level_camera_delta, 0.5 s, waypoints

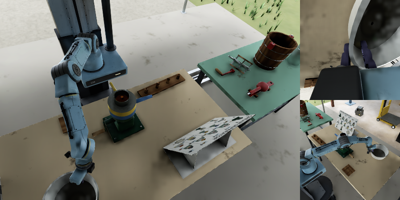R -222 890 207, -8 95 -31, -26 -32 -91, 24. Base. Camera 973, 7 80 59, 100 -9 0

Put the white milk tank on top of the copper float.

R500500500500500500476
